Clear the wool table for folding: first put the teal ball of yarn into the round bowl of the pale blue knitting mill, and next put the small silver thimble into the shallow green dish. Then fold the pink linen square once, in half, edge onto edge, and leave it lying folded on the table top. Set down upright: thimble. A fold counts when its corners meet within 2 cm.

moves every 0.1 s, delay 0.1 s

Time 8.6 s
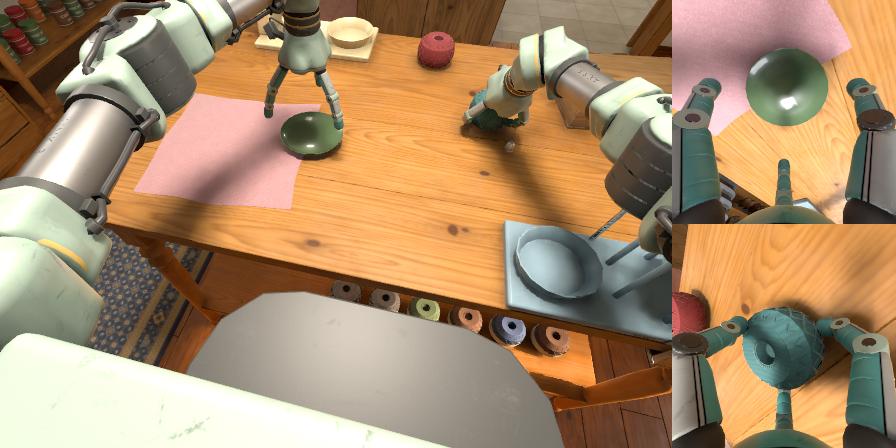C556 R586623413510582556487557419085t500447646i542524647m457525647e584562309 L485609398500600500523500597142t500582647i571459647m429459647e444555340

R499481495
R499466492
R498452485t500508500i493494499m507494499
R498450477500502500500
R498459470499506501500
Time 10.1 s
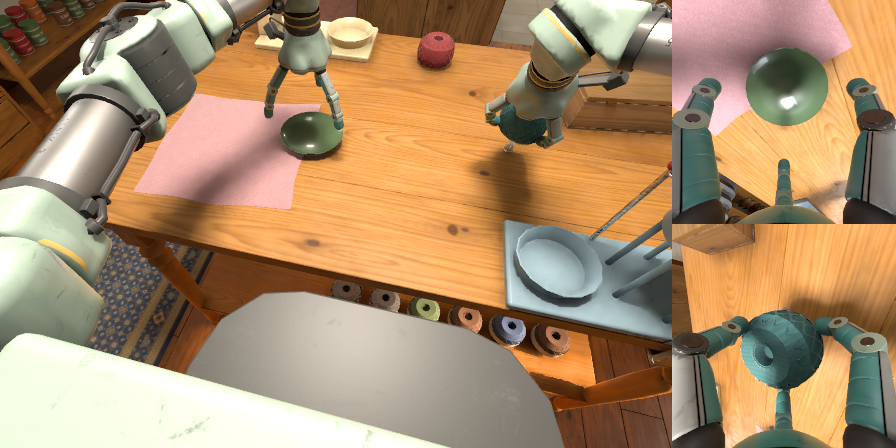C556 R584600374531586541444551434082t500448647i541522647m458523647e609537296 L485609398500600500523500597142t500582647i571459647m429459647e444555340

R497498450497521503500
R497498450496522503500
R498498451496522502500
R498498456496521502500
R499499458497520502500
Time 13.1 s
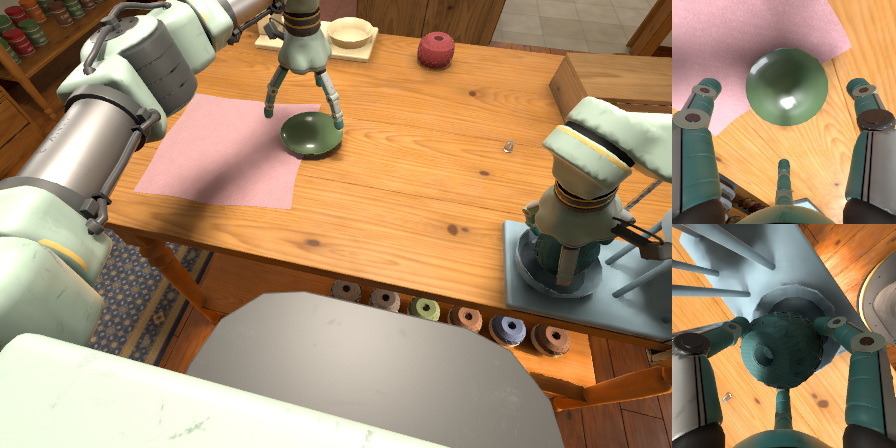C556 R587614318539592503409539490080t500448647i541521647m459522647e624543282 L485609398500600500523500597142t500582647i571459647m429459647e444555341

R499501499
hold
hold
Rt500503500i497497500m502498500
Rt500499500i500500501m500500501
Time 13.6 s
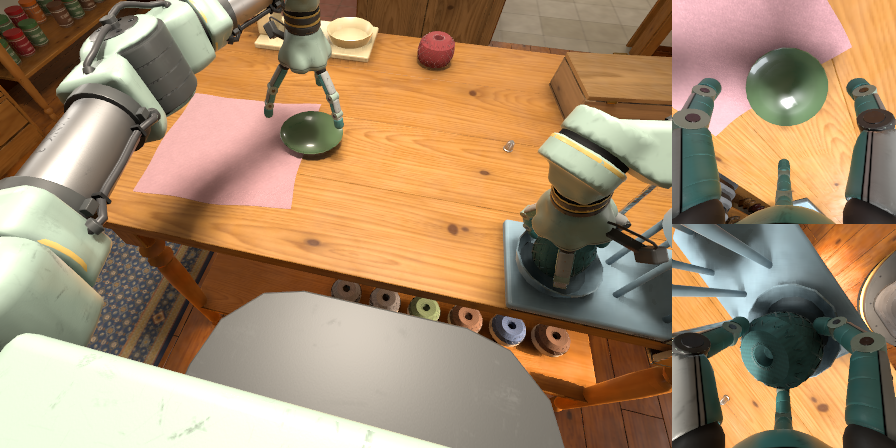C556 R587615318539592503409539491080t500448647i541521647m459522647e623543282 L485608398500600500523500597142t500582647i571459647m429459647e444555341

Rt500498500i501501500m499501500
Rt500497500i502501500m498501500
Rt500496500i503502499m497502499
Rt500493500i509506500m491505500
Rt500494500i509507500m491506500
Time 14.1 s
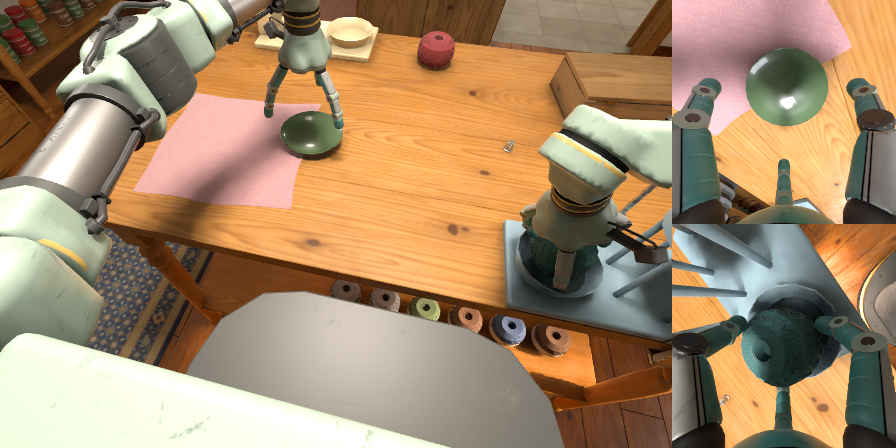C556 R587615318539592503409539491086t500445647i543522647m457523647e624543282 L485608398500600500523500597142t500582647i571459647m429459647e444555341

Rt500497500m493505500
Rm495504500
Rm494505500
Ri502502500
Ri502503499m493506499
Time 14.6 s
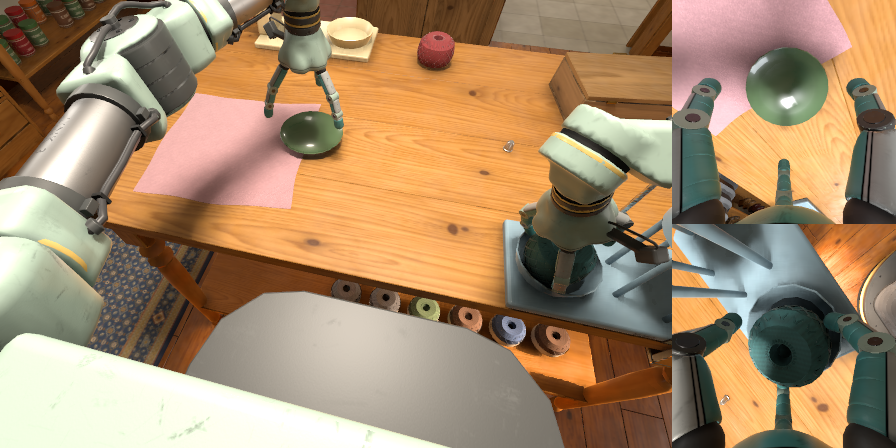C556 R587615318539592504409539491099t500440647i551528647m452526647e624543282 L485608398500600500523500597142t500582647i571459647m429459647e444555341

Rm493507499
Ri502503499m492507499
Rm491508499
Ri502503500
Rm490508498
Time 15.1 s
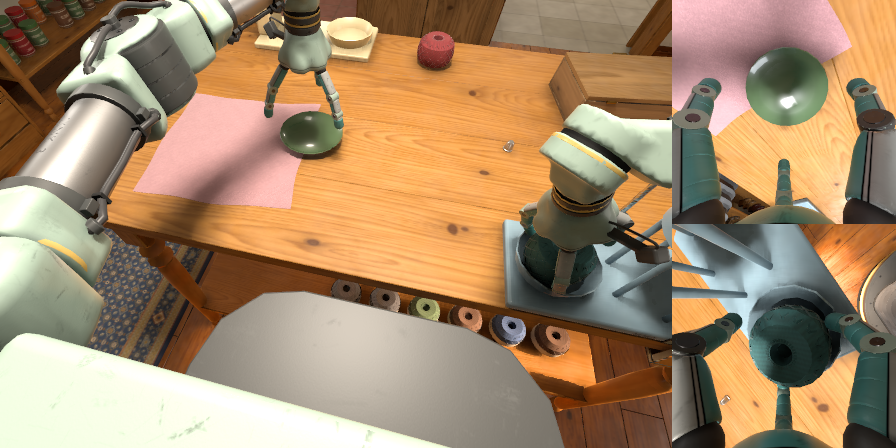C556 R587615318539592504409539491100t500440647i551529646m451527647e624543282 L485608398500600500523500597142t500582647i571459647m429459647e444555341

Ri502503500m489509498
hold
Ri503504500m489510498
R495495500m488510498
R491486500
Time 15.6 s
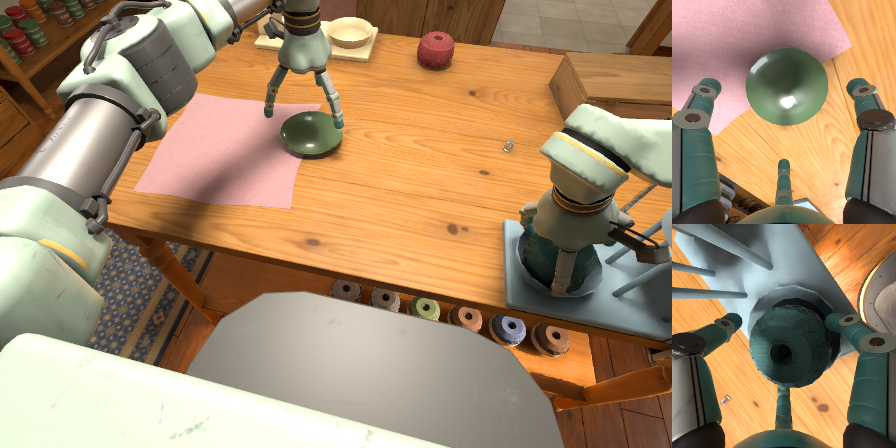C556 R588615318539592503409539491101t500440647i551529647m451528647e624543282 L485608398500600500523500597142t500582647i571459647m429459647e444555341

R484474500m488510498
R479463499500500500500i500500499m499501500
R478461498i499498500m506495501
R482466498m508493502
R488477498m506495501
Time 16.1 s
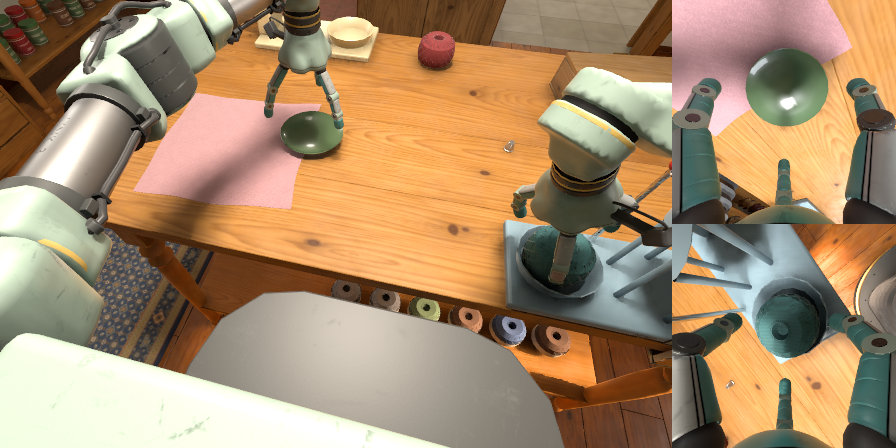C556 R581604317539592504408539491110t500440647i553532646m442535646e620536285 L485608398500600500523500597142t500582647i571459647m429459647e444555340

hold
R498496499i499499500
hold
hold
hold
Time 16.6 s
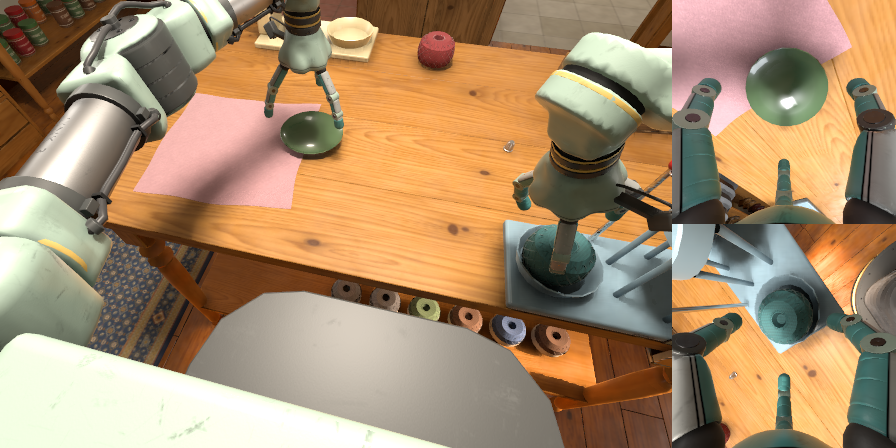C556 R578598317539592504408539491104t500440647i552530646m448530647e618532286 L485608398500600500523500597142t500582647i571459647m429459647e444555341

L499512500
L500525502
L500535502
L500533501
L499528500
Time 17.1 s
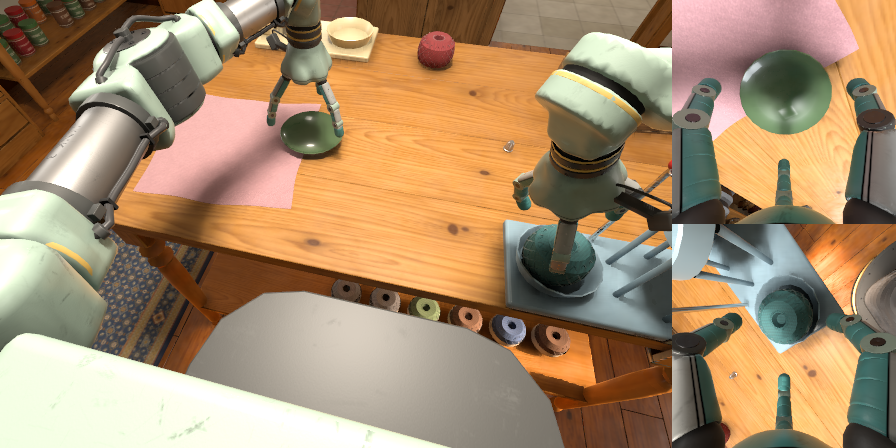C556 R578598317539592504408539491104t500440647i552530646m448530647e618532287 L486616399500600500523500597142t500582647i571459647m429459647e446559340

L499522499501500500500
L500516498
L500512498
L500506498
hold
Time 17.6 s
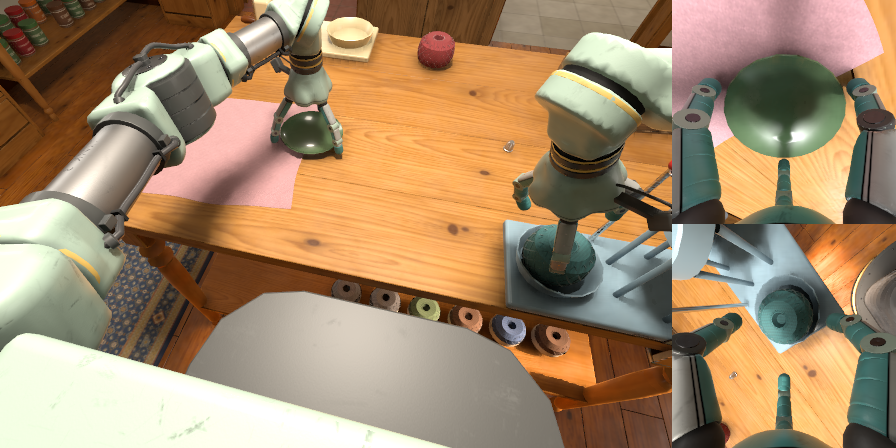C556 R578598317539592504408539491104t500440647i552530646m448530647e618532287 L485627399500600500523500597142t500582647i571459647m429459647e447565339

L499500498
hold
hold
Lt500496500i496502500m504502500
Lt500495500
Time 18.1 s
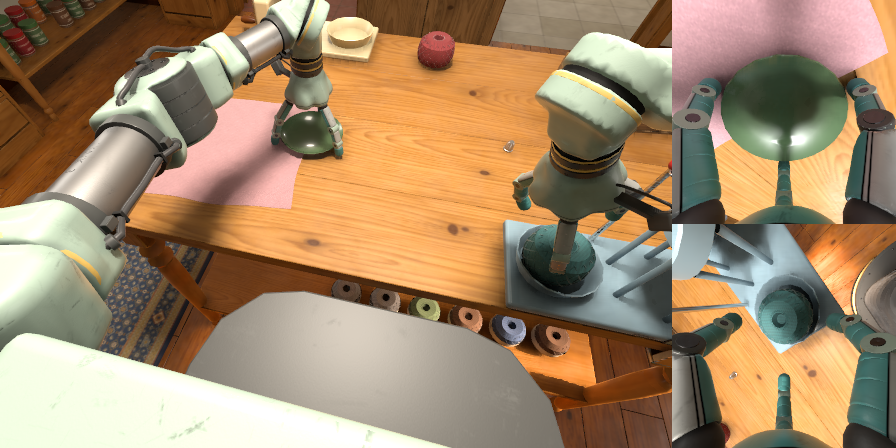C556 R578598317539592504408539491104t500440647i552530646m448530647e618532287 L485628399500600500523500597142t500582647i571459647m429459647e447565339

Lt500495500i496502500m504502500
Lt500496500i496502500m504502500
Lt500496500i496502500m504502500
Lt500499500i496502500m504502500
Lt500500501i498502501m502501501
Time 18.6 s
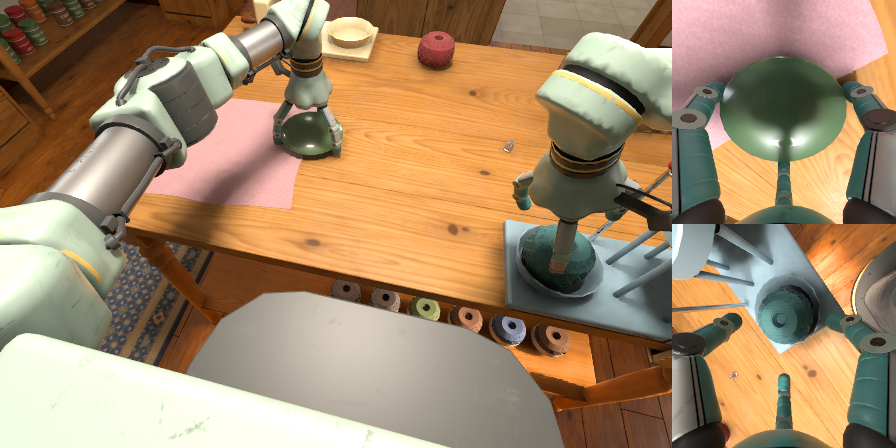C556 R578598317539592504408539491104t500440647i552530646m448530647e618532286 L485628399500600500523500597135t500576647i565462647m435462647e447565339

Lt500496502i493505502m507504502
Lt500491502i489507503m511506503
Li489506503m510506503
Lt500492502
hold
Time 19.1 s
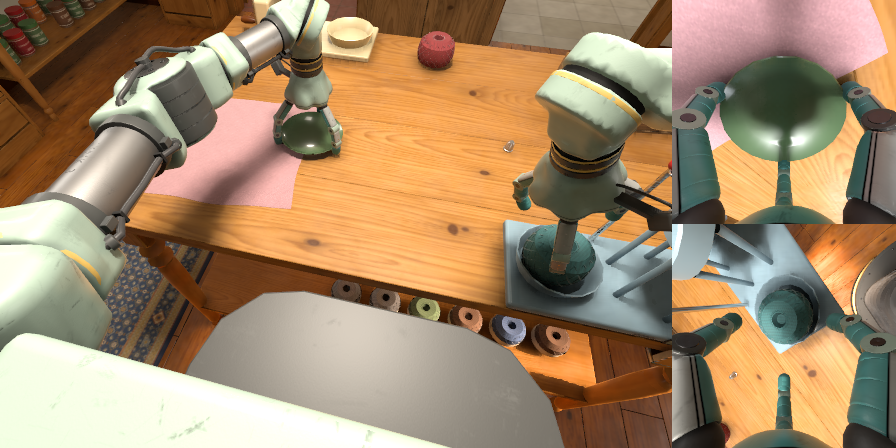C556 R578598317539592504408539491104t500440647i552530646m448530647e618532287 L485628399500600500523500597132t500575647i564463647m436463647e447566339

Lt500493502
hold
hold
L501493497
L504488496
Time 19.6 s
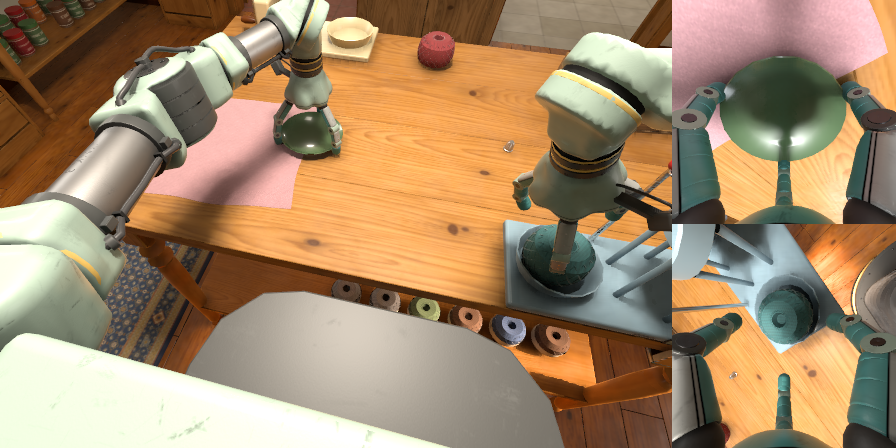C556 R578598317539592504408539491104t500440647i552530646m448530647e618532287 L485628400500600500523500597132t500575647i564463647m436463647e447565339

L511487493
L517491490
L520496489
L518500491m510504502
L512503493
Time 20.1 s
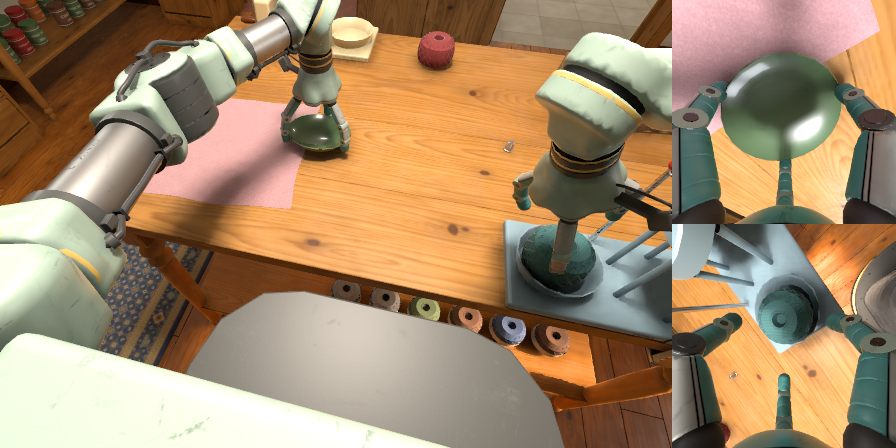C556 R578598317539592504408539491104t500440647i552530646m448530647e618532287 L491624397500600500523500597126t500569649i563466648m437467648e449564340

L506505495
L502507496
L501509497
L501509497
hold
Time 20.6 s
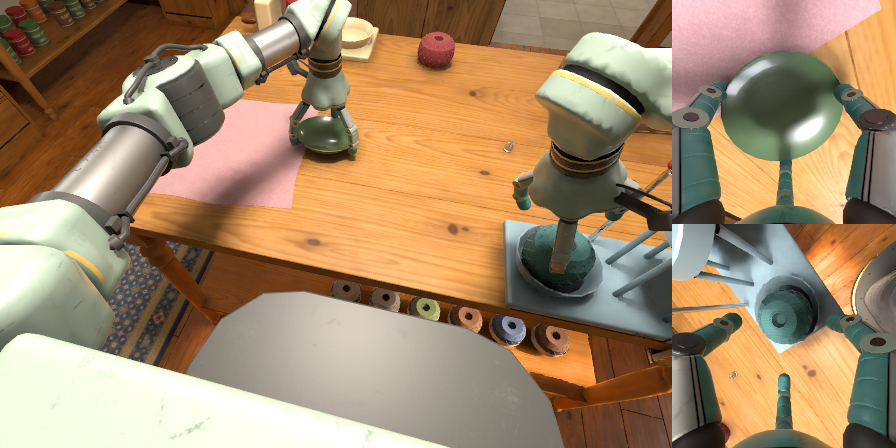C556 R578598318539592504408539491104t500440647i552530646m448530647e618532287 L494625396500600502523498597124t500570648i562466648m439467648e450565340

R500499500 Lt500494500i490505501m509504500
hold
hold
L500502497m507502501
L500498497t500500501i496501502m502499502
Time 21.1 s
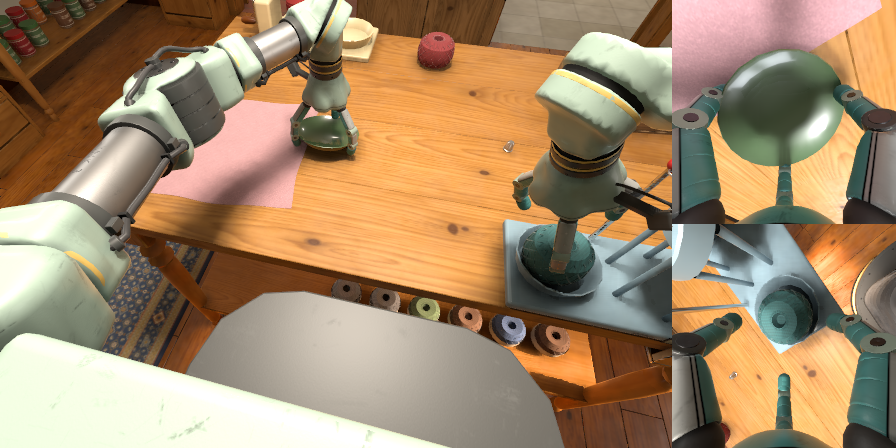C556 R578598318539592504408539491104t500440647i552530646m448530647e618532287 L494626397500600503523497597118t500568648i559467647m443469648e450566340

L500495498t500507501i505496501m493494501
L500493498t500513499i511493499m488491499
L499492497i511492498m488492497
L498492497t500511497i507495498m492495498
L498493498t500504498i503498499m497498499
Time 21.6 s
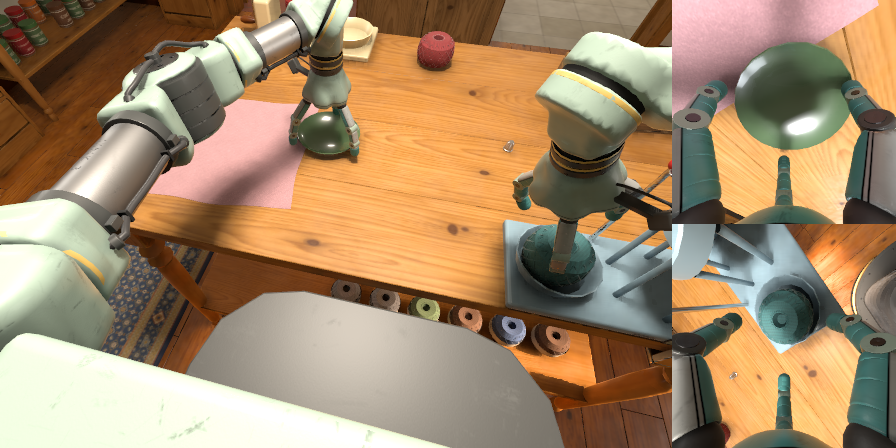C556 R578598317539592504408539491104t500440647i552530646m448530647e618532286 L494624396500600501523499597142t500579647i568461647m432461648e450564340

L499493499t500501500
L499492499
R500499499 L499489498t500499501
L498483497
L496478497t500499500
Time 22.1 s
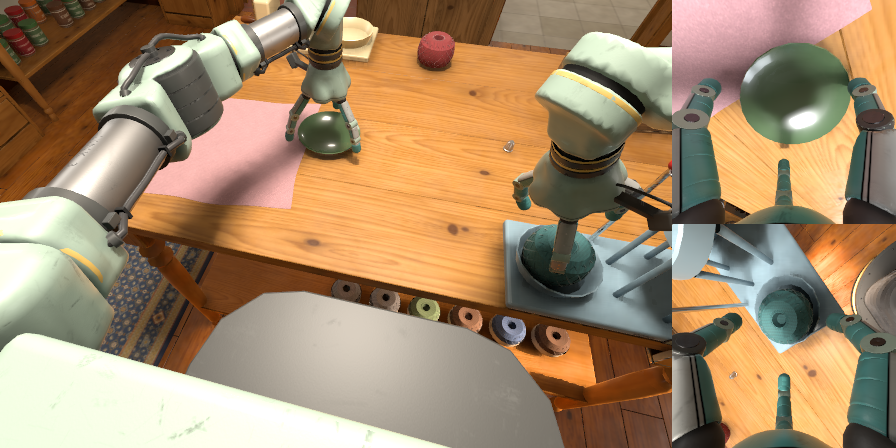C556 R578598317539592504408539491104t500440647i552530646m448530647e618532286 L494621396500600500523500597142t500583647i571459646m429459647e450562340

L494476497
L493479496
L494486497
hold
hold
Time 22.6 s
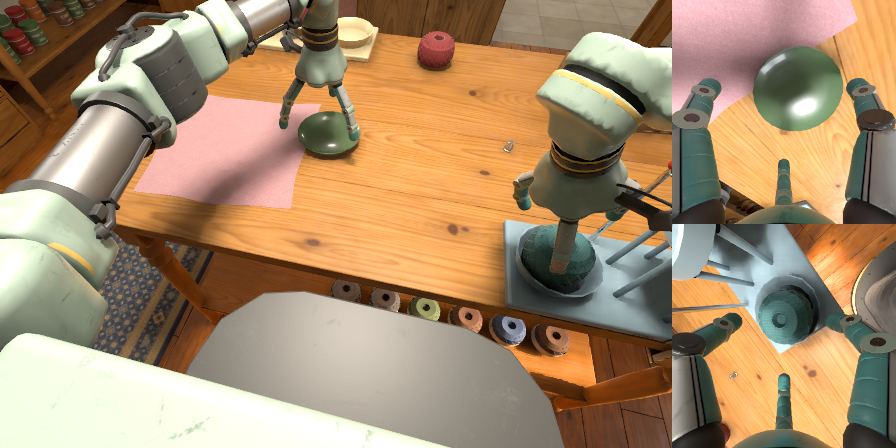C556 R578598317539592504408539491104t500440647i552530646m448530647e618532287 L492612395500600500523500597142t500582647i571459646m429459647e446557341

hold
hold
R499499506500495501500t500507500i492495500m507495500 L487500495500495500500t500495500i495503500m504503500
R498499514500490502500t500511500i489494500m510494500 L472502492500490500500
R498499524500485503500i489494500m510494500 L454505488500485500500t500495500m504502500
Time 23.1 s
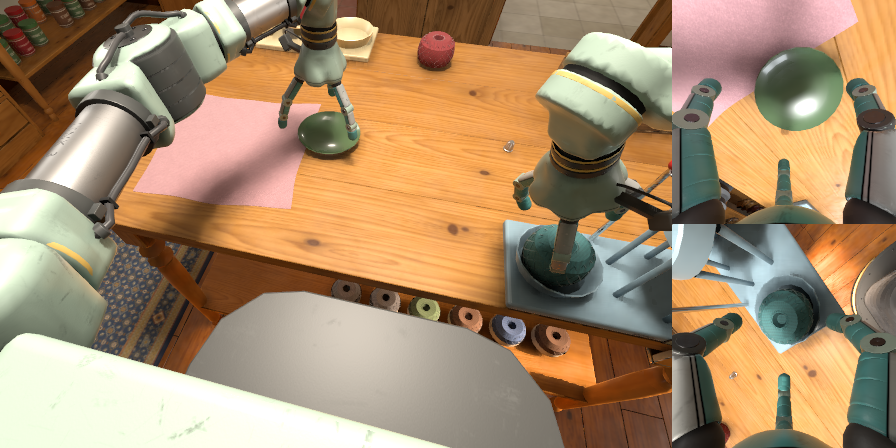C556 R578598318539592504408539489101t500441647i551529646m449530647e618532286 L491612394500600500522500598142t500581647i570460647m430459647e445557340

R497499529500482504500t500507500i489494500m511494500 L445506485500482500500t500497501i496503502m504502502
R498500533500479504500t500504500i490494500m510494500 L440506483500480500500t500487503i483510504m517510504
R499501534500478504500t500504500i490494500m510494500 L439507483500479500500t500498501i495503501m504502501
R501502535500478504500t500511500i490494500m510494500 L439507484500479500500t500491502i486508502m513508502
R503502536500479504500t500512500i490494500m510494500 L440507484499479500500t500507498i509494497m491495497
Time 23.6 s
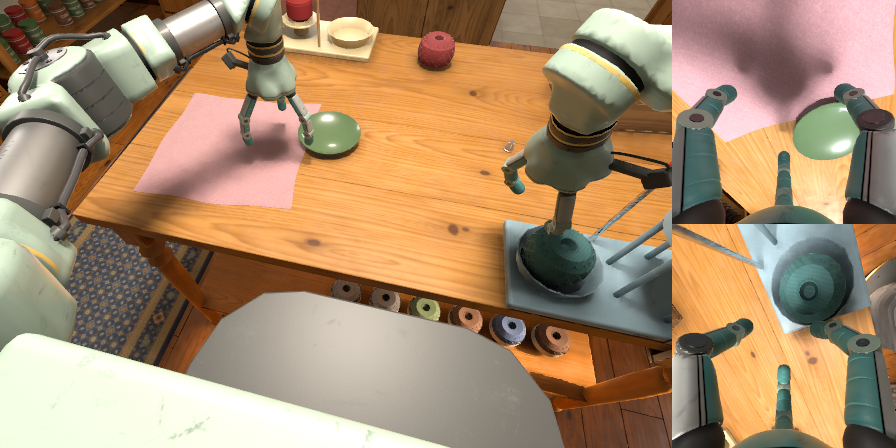C556 R577599332531594513413533463069t500453647i534520647m465520647e618533287 L468615388500600501494499600117t500569649i556468649m443467650e420562336

R505503536500479503500t500512500i496497500m505498500 L446507485499480500500
R506503536500479502500t500511500i496497500m505498500 L453507486499481500500m490494497
R508505535501478501500t500506500m503498500 L461511489500487500500
R510506535501478500500t500502500i498499500m502499500 L466515491
R512507536501478499500t500506498i491495497m509495497 L473519492i501500500
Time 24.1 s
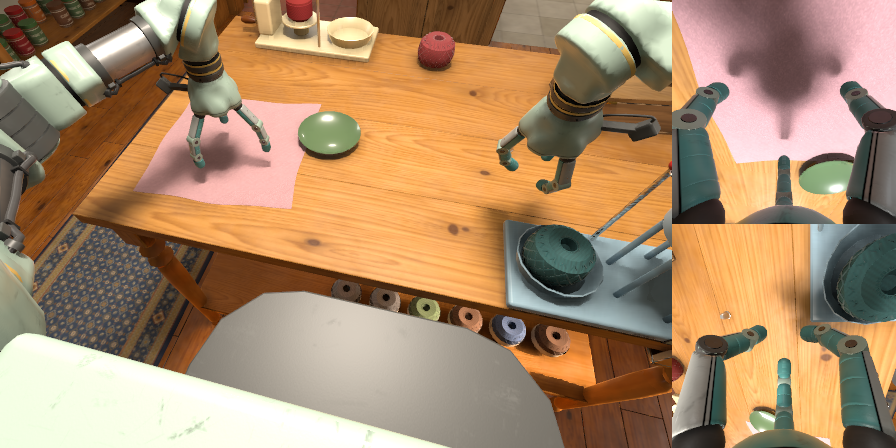C556 R579601349521596521429529436043t500470647i525514647m474515647e618536288 L444620382500600500464500593134t500576647i564462647m435463647e401565326

R514507537501478499500t500502500i499500500m501499500 L480520493
R515508538501478499500t500501500 L489517495
R516509538501478499500 L495514497
R515508535501478499500 L500507499
R513509532501479499500
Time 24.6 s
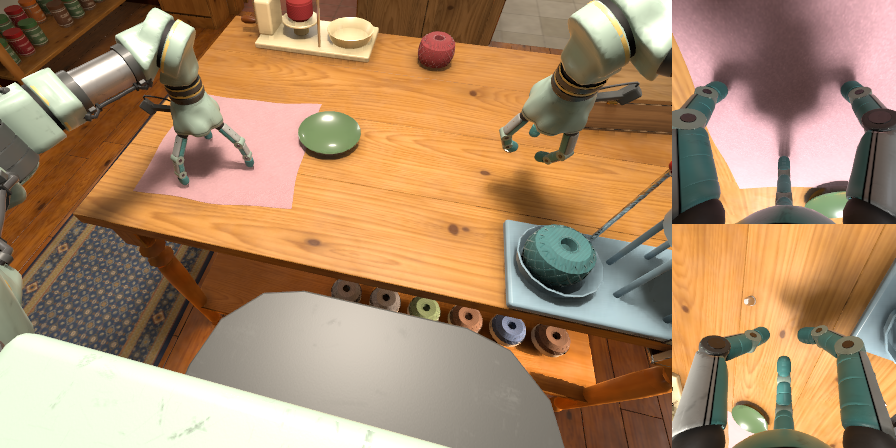C556 R585605367513595527456530415038t500472647i523513646m477513646e615540291 L435628380500600500463500593135t500576647i565462647m435462647e395569321

R513514533501483499500 Lt500499500
R513520535500489499500
R512524531500494500500
R509522524
R505514513 L501500498
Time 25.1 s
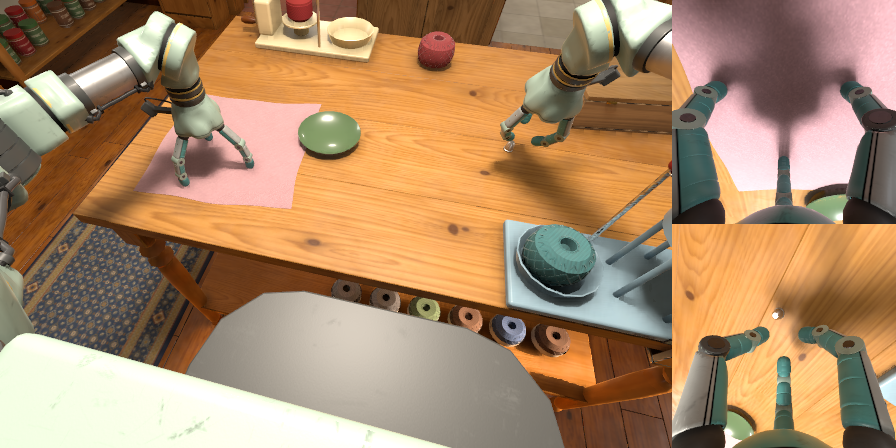C556 R591612383507595529478530407039t500472647i524514646m476513647e607547298 L435629380500600500463500593136t500576647i566462646m435462647e395569321

R502506504
Lt500500499i499501500
Lm500501499
hold
L500500497i499500501m500501500
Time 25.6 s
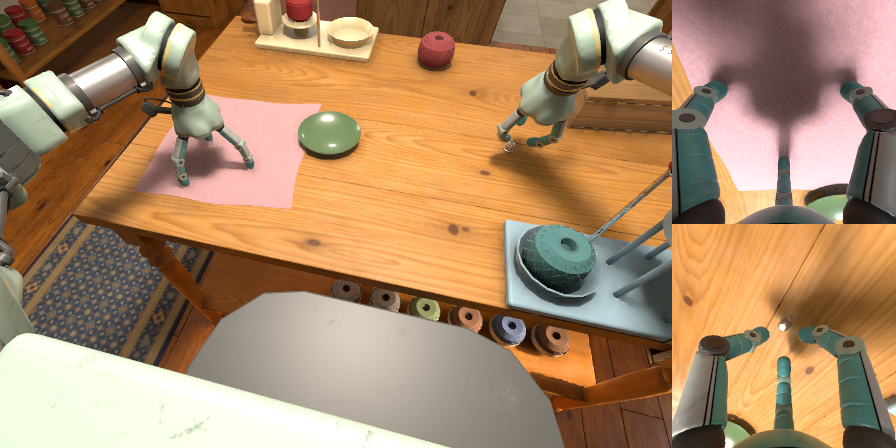C556 R592617387507595530478531407039t500472647i524514646m476513647e604550300 L435629380500600500463500593135t500575646i566462646m435462647e395569321

L498500491t500500501i498500501
L495500483
L493500475500501500500
L492500472m501499500
L492500473
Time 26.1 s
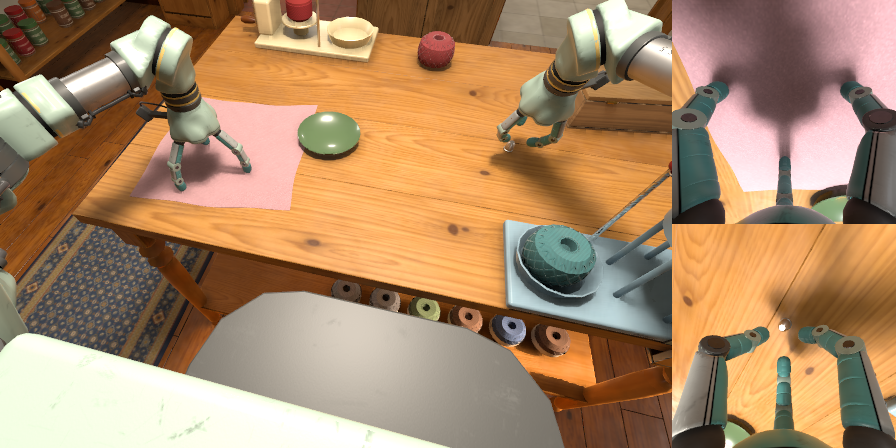C556 R592617387507595530478531407039t500472647i524514646m476513647e604550300 L434629376500600500464500593135t500576647i565463647m434463646e391569318

L493500476
L496500484m501499501
Li501499500
L500500497500501499500
hold
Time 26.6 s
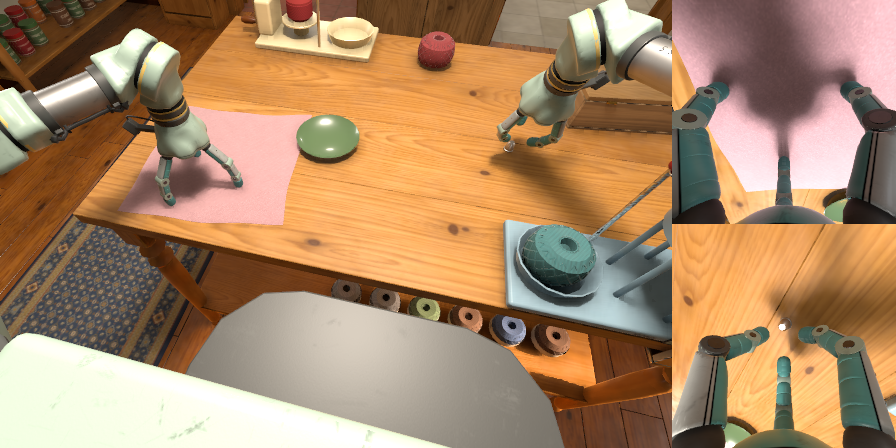C556 R592616387507595530478531407039t500472647i524514646m476513647e604550301 L431629367500600500464500593134t500576647i564463647m435462647e386569313

Li501499499
hold
R501502501 Li502499499
R502511506
R503519509
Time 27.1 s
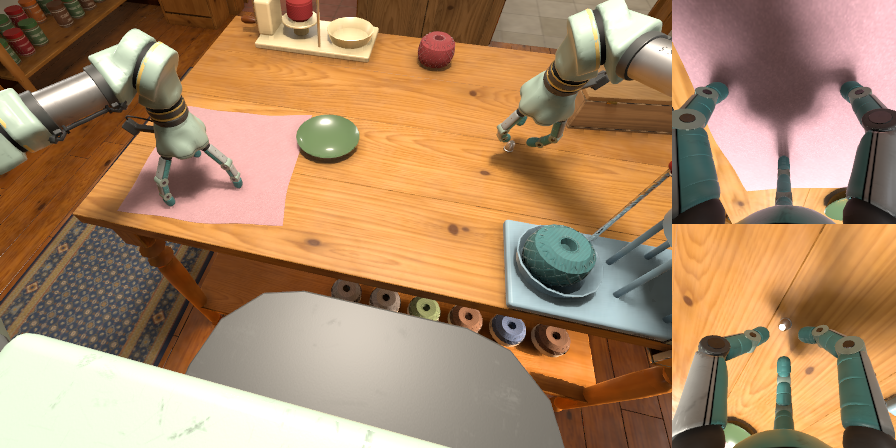C556 R592617387507595530478531407039t500472647i524514646m476513647e604550301 L431629367500600500465500594135t500576647i565462646m435462647e385569313

R503523508 Lm500500499
R501520505 Lt500500499
R501511501
R500503499
hold
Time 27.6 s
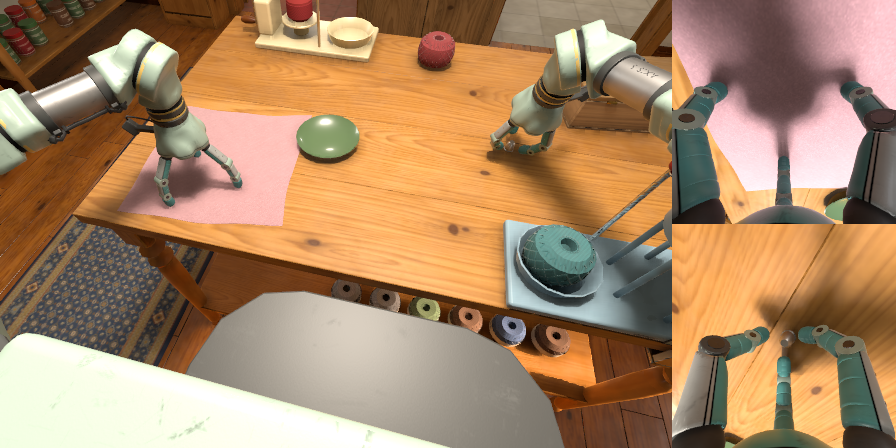C556 R593626390507595530478530407039t500472647i524514646m476513647e598557303 L431629367500600500465500594135t500576646i565462646m435462646e385569313

hold
Lt500500501i502500500
hold
hold
R501498498
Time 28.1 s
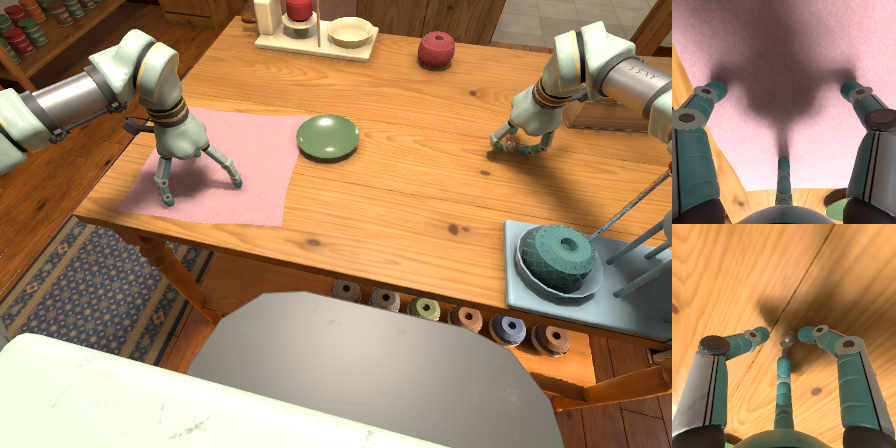C556 R593626391507595530478531407039t500472647i524514646m476513647e599557303 L431629367500600500465500594135t500576647i566462646m435462646e385569313

hold
L501500499500500500500i500500501
hold
hold
R500500498
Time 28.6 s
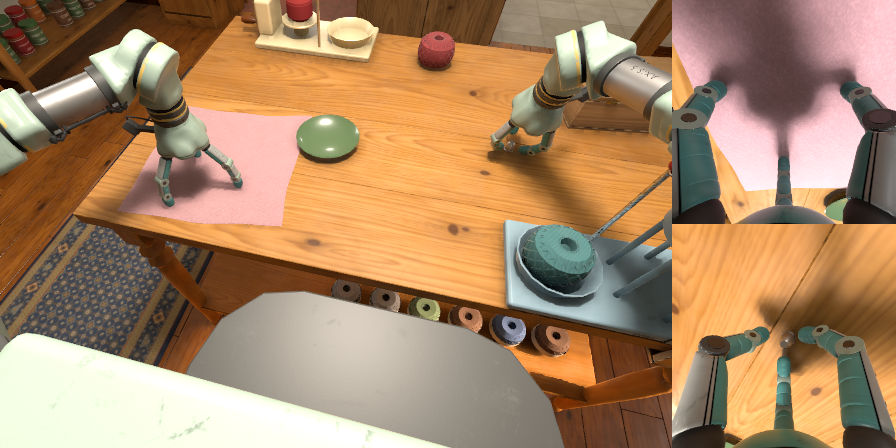C556 R593626391507595530478531407039t500472647i524514646m476513647e599557303 L431629367500600500465500594136t500576647i567462647m435462646e385569313

R500502498 Li499500500
R500504498
R500504498
R500504498
R500504498 Li499500500
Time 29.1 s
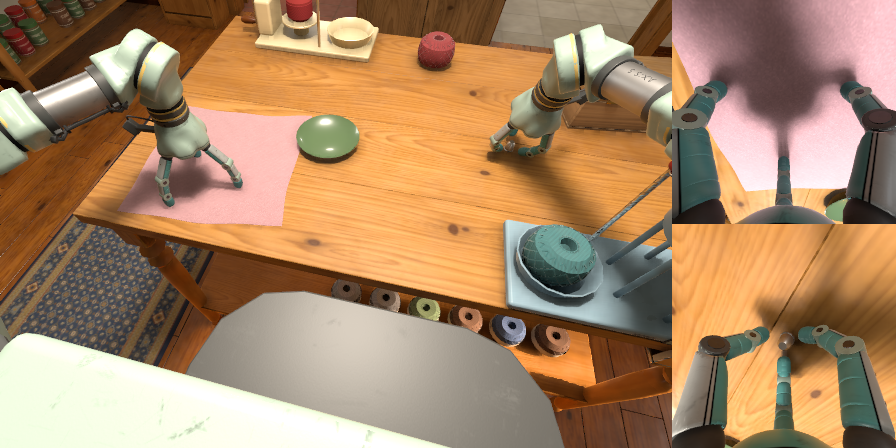C556 R593627390507595530478531407039t500472647i524514646m476513647e598557304 L431629367500600500465500594135t500576647i566462647m435462646e386569313

R500505498 Li498500500
R500499498m499501500 L500499499500500500500
hold
Ri501501501
Li499500500
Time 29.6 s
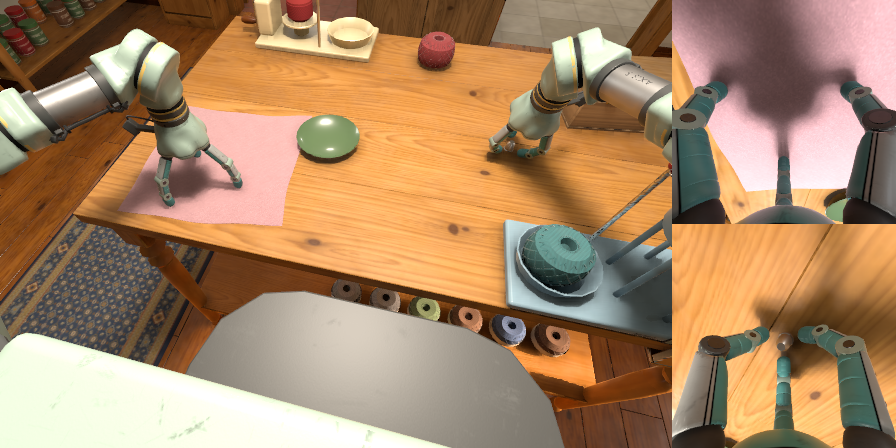C556 R593628390507595530478531407039t500472647i524513646m476514646e598558304 L431629367500600500465500594135t500576647i565462647m435462646e386569313

Lt500499500
Lt500499499
Rt500505500i496498500m504498500
R500500499
R500501499t500505500i495498500m504498500
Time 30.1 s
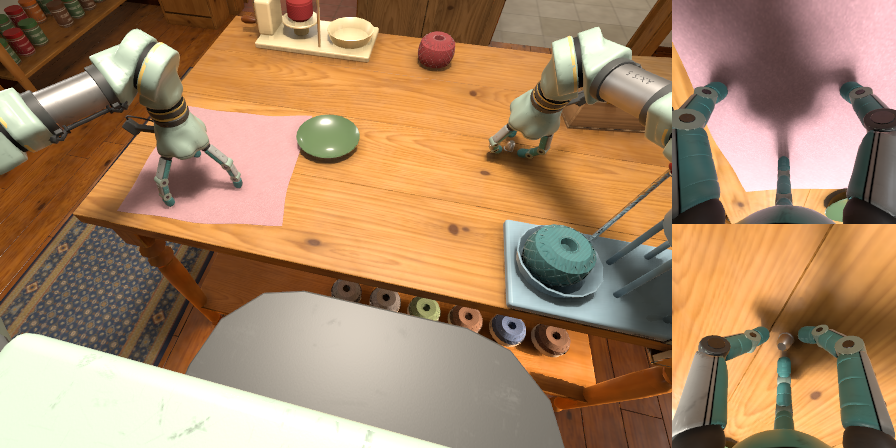C556 R593628390507595530478531407038t500473647i523513647m476514646e599558303 L431629367500600500465500594134t500575646i565462646m435462646e386569313

Rt500505500i496498500m504498500 L501498499t500501501m500500501
Rt500505500i496498500m503498500 Li500501500
Rt500505500i496498500m503498500
Rt500505500i496498500m503498500 Lm500501500
Rt500505500i496498500m503498500 L501499499
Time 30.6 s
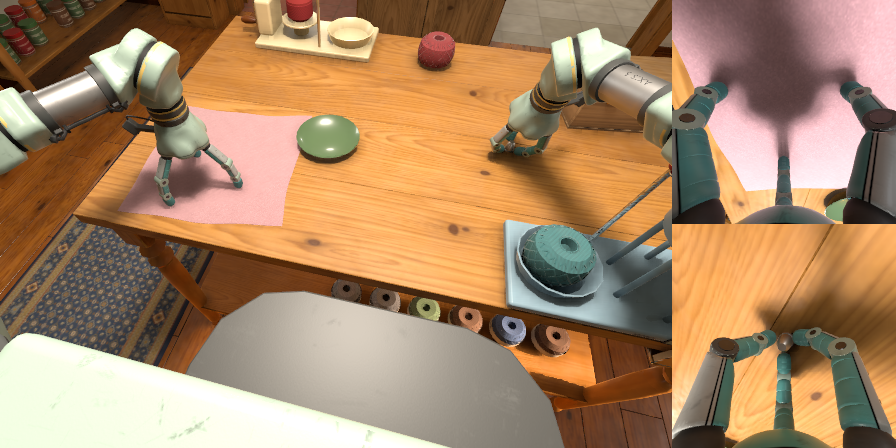C556 R593628391507595530478531407023t500482647i517510646m482510646e598558304 L431629367500600500465500594135t500576647i565463646m435462647e386569313

Rt500505500i496498500m503498500
Rt500505500i496498500m503498500 Li500499500
Rt500501500i499500500m501500500
Rt500504497i495497497m505498497
Rt500505496i493496496m507497496 Lt500500499
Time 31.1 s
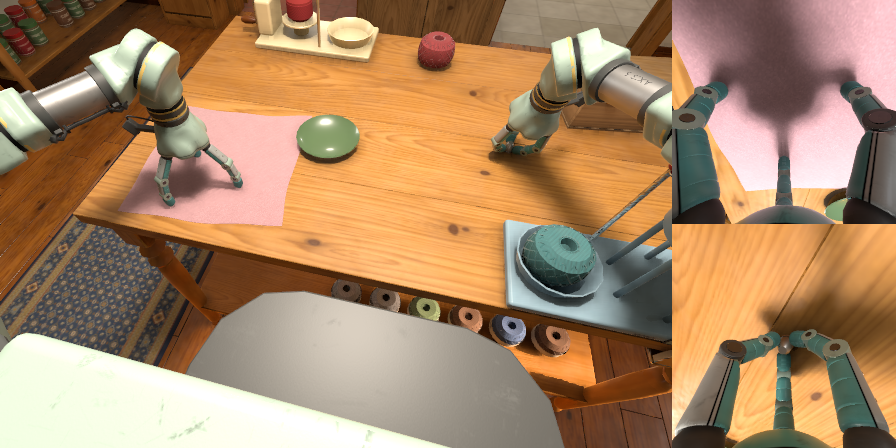C556 R593628391507595530478531407015t500486648i514508647m484509647e598558304 L431629367500600500465500594135t500576647i565462646m435463647e386569313

hold
R500497498t500505498i494497497m505497498 L501496499t500495500i495503500m504502500
R500490498 L501487499t500487500i489507500m510506500
R500480498 L500477498m510506500
R498469496 L495470498500499500500t500492500i490506500m510506500
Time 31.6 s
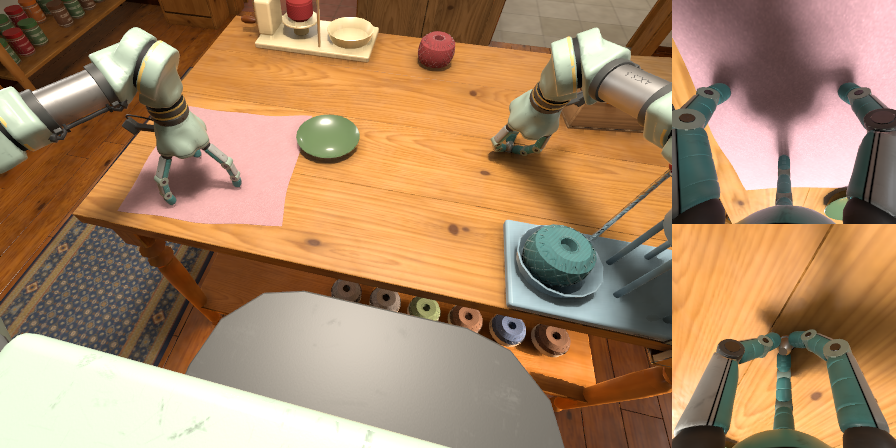C556 R593627390507595530478531407014t500487646i513507646m485508646e598558303 L431628367500600500465500594124t500570647i560465647m439465647e386568313

R491464494 L490471497500497500500t500495500i489506500m510506500
R472469494501496500500 L483479497500491500500t500496500i489506500m510506500
R454478496501492500500 L478488496500485500500t500495500i489506500m510506500
R441489498500490500500 L470496495500481500500t500493500i489506500m510506500
R437494499500490500500 L466498494500480500500t500491500i490506500m510506500
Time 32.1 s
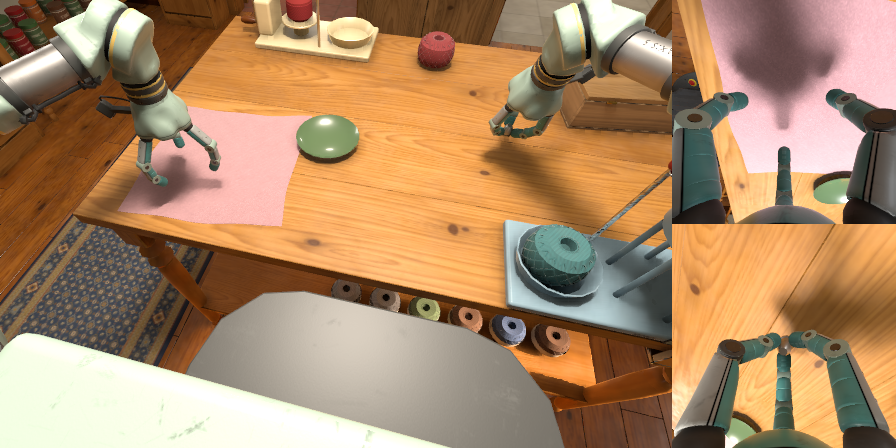C556 R584615389506595531482532407014t500487646i513508646m485508646e600549303 L426618367500600500456500590093t500559646i544474646m454474647e382563311

R436497499500489500500t500504498m506497497 L463498494501479500500t500491500i495503500m510505500
R437496500501489500500 L464498494501479500500t500491500i496503500m505502500
R437497500501489500500 L465498494501480500500t500488500i497502500m504502500
R437498501501489500500 L468498494500482500500t500499500i498501500
R437499502502489500500 L474498495500485500500t500487498i481511495m520512494
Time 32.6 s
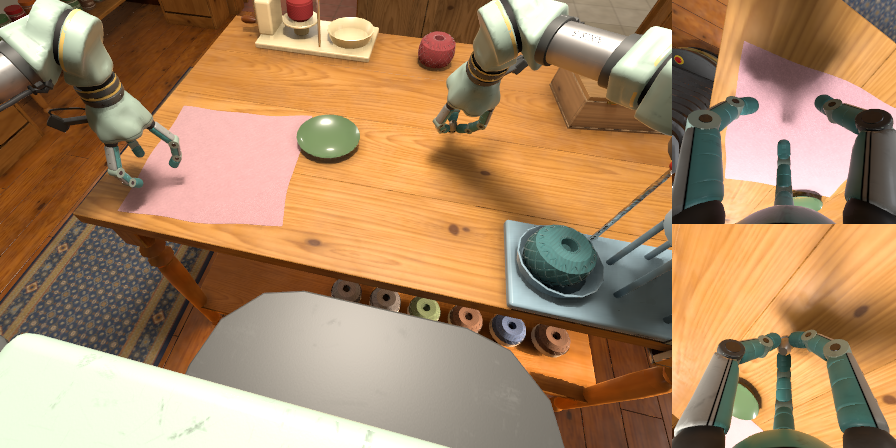C556 R555613390501595532498532405014t500487646i513507646m485508646e589548309 L410617364500600501429500571068t500545646i535480647m465480647e375562302

R437500503502489501500 L482498496500489500500t500496500i499501500m501501500
R438500504502488501500 L491498497
R438501505502488501500 Lt500501501
R438501505502488500500 L500498499
R438502505502488500500
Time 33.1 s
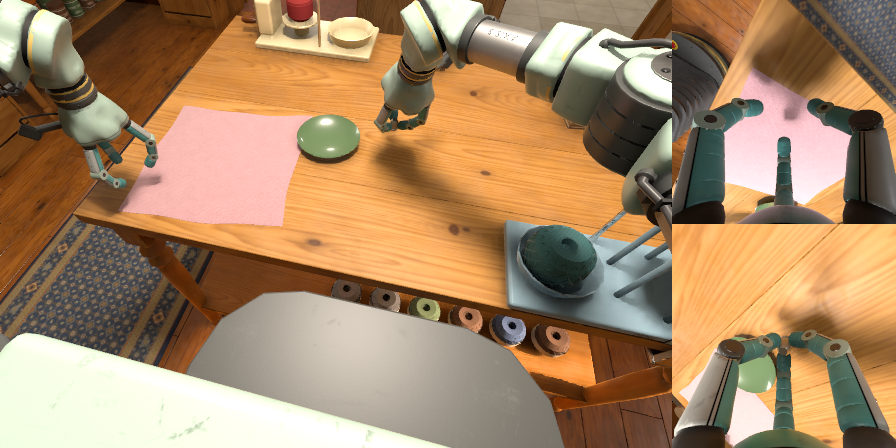C556 R526614392494594534516534407014t500487646i513507646m485508646e570549314 L402617363500600501419500559058t500539646i532482646m469482647e372560298

R440504504502489500500
R445507504502491501500
R457509502
R471510500
R486506499501499500500
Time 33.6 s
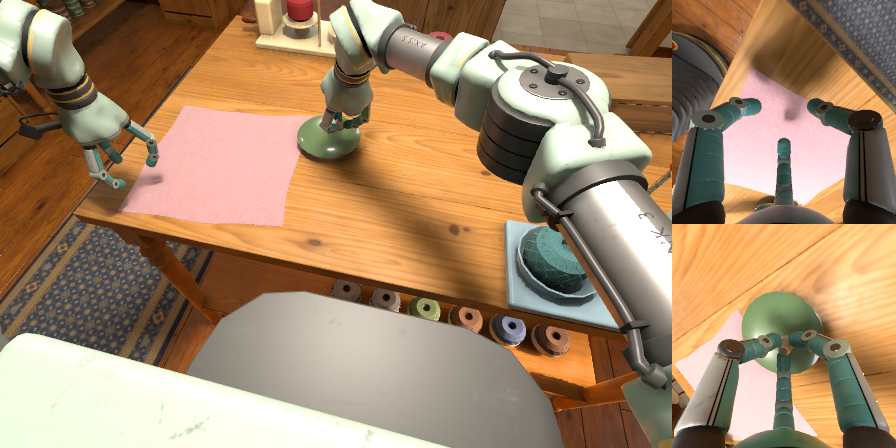C556 R500617395489593534529536412014t500487646i513507646m485508646e545554315 L402617363500600501419500559060t500538647i533481646m467481647e372560298

hold
R501499498501500500500
hold
hold
R501508497
